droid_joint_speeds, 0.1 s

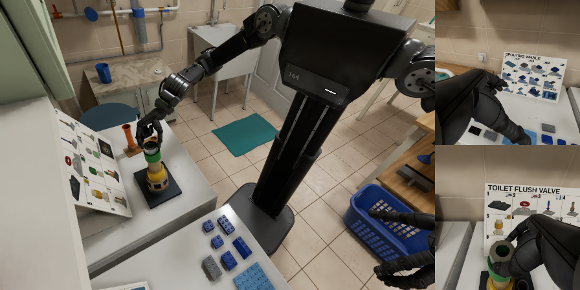R joints 4 48 -13 115 25 -57 82, 528 -287 1095, 36 47 -80, 80 -61 0, 24, tips 13 13 105, 12 62 105, 5 38 52, -9 35 47, -18 35 43. L joints -6 70 15 131 65 -59 71, 463 281 1257, 21 -61 -77, -94 -34 1, 81, tips 13 10 103, 18 -89 104, 3 -90 105, -11 -90 102, -24 -88 86. Torso joints 939. Base. Camera 750 148 1581, -56 -42 -71, -67 74 9

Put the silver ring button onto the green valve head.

[-0.03, -0.03, -0.01, -0.06, -0.03, 0.07, -0.02, 0.90, 0.000, 0.000, 0.000, 0.000, 0.000, 0.000, 0.000, 0.000, 0.000, 0.000, 0.000, 0.000, 0.000, 0.000, 0.000, 0.00, 0.00, 0.00, 0.00, 0.00, 0.00, 0.00, 0.00, 0.000, 0.000, 0.000, 0.000, 0.000, 0.000, 0.000, 0.000, 0.000, 0.000, 0.000, 0.000, 0.000, 0.000, 0.000, 0.000, 0.000, 0.000, 0.00]
